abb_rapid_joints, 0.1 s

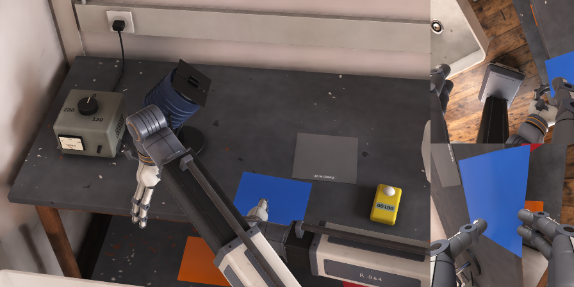R joints -33 83 41 -43 -81 -90, 540 -49 57, 43 -53 -73, -47 56 -68, 39, tips 0 -29 145, 12 28 147, -12 27 147. L joints 2 111 181 0 -110 104, 614 189 259, 0 0 -100, 28 -96 0, 126, tips 0 75 145, 12 -74 147, -12 -74 147. Torso joints 664. Camera -282 581 1453, 59 -36 -73, -57 -82 -6
T_ROB_R: MoveAbsJ [-33.0,82.9,41.1,-43.4,-80.5,-90.1], vmax, fine, tool0;
T_ROB_R: g_MoveTo 39.1;
T_ROB_R: Set_thumb [0.0,-28.6,145.3];
T_ROB_R: Set_index [11.5,27.8,146.6];
T_ROB_R: Set_middle [-11.5,27.3,146.6];
T_ROB_L: MoveAbsJ [2.0,110.5,181.3,0.1,-110.4,104.3], vmax, fine, tool0;
T_ROB_L: g_MoveTo 126.1;
T_ROB_L: Set_thumb [0.0,75.1,145.4];
T_ROB_L: Set_index [11.5,-74.1,146.5];
T_ROB_L: Set_middle [-11.5,-74.1,146.5];
Set_torso [663.6];

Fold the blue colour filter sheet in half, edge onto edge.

T_ROB_R: MoveAbsJ [-39.7,75.3,49.4,-56.4,-81.9,-77.7], vmax, fine, tool0;
T_ROB_R: g_MoveTo 27.7;
T_ROB_R: Set_thumb [0.0,-23.7,144.3];
T_ROB_R: Set_index [11.5,23.4,145.6];
T_ROB_R: Set_middle [-11.5,22.8,145.6];
